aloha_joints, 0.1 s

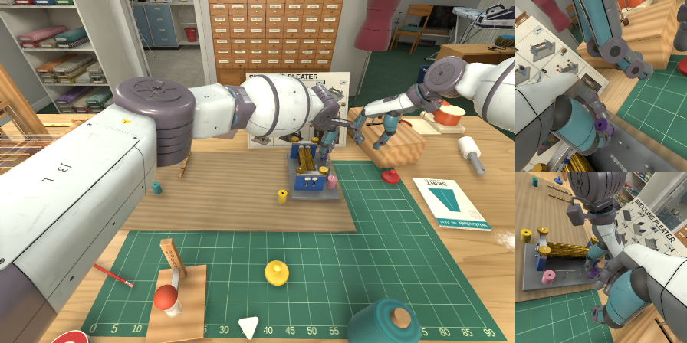R joints 117 58 -102 81 115 -50 -36, 818 -358 164, 1 0 -100, 64 76 1, 31, tips 21 32 153, 34 83 155, 9 84 154. L joints 110 -2 -105 55 75 -45 38, 891 -250 73, 0 0 -100, -87 50 0, 17, tips 21 -39 153, 34 -77 154, 9 -76 154. Torso joints 491. Base. Head 0 41. Camera 193 0 584, 75 0 -66, 0 -100 0
[1.917, -0.027, -1.838, 0.966, 1.311, -0.780, 0.658, 0.15, 0.021, -0.039, 0.153, 0.034, -0.077, 0.154, 0.009, -0.076, 0.154, 2.045, 1.009, -1.787, 1.418, 2.004, -0.880, -0.623, 0.26, 0.021, 0.032, 0.153, 0.034, 0.083, 0.155, 0.009, 0.084, 0.154, 0.491, 0.000, 0.000, 0.000, 0.000, 0.722]

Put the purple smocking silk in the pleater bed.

[1.901, -0.029, -1.841, 0.958, 1.296, -0.768, 0.663, 0.02, 0.023, -0.054, 0.149, 0.032, -0.067, 0.152, 0.009, -0.070, 0.152, 2.045, 1.009, -1.787, 1.418, 2.004, -0.881, -0.623, 0.26, 0.021, 0.032, 0.153, 0.034, 0.084, 0.155, 0.009, 0.084, 0.154, 0.491, 0.000, 0.000, 0.000, 0.000, 0.724]
